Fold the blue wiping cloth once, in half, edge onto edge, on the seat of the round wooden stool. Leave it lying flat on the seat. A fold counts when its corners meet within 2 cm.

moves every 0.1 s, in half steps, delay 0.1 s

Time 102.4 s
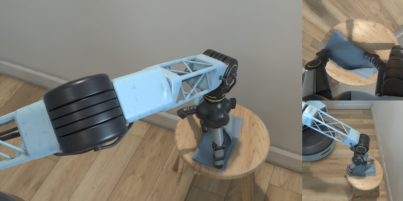C548 R544754444501600497478503598109t500412677i530617663m500544678r470624657e477635366

Rt500494498
R498506501497500499500t500493497
Rt500493497
hold
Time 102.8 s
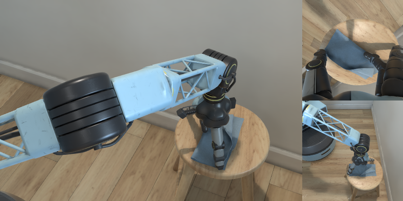C548 R544754444501600496478504598115t500406675i530617663m500544678r470624657e476635366

hold
hold
R499502498501500502500t500501500e496492506
R499500498505500502500e495486502
R499498498507500501500e493486499
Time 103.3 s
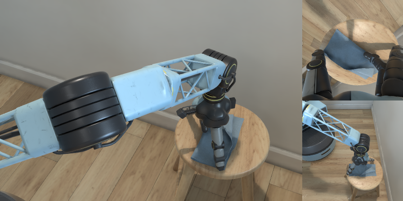C548 R544754444501600497478503598119t500402674i530617663m500544678r470624657e476634367

R501496497507500501500t500501500e494488496
R501492497507500501500e493490494
R501492497507500501500e495490493
hold
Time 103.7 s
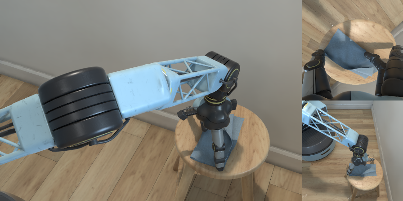C548 R544753444500600502478498598119t500403674i530617663m500546678r470624657e475631366

Rt500499500
R500500500
hold
hold
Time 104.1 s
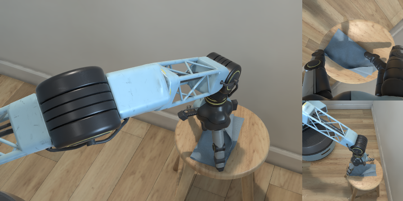C548 R544753444499600504478496598120t500403674i530617663m500546678r470624657e474630366

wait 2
R501502502
R503502503
R508502503
R512502501
R514502498
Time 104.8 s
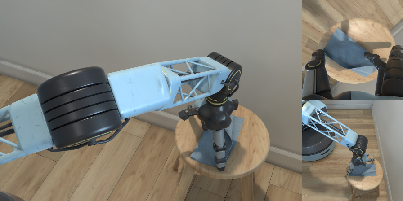C548 R545753444499600504479496598120t500402674i530617663m500546678r470624657e475631366

R515500495
R515500495
R515500494
R514500492
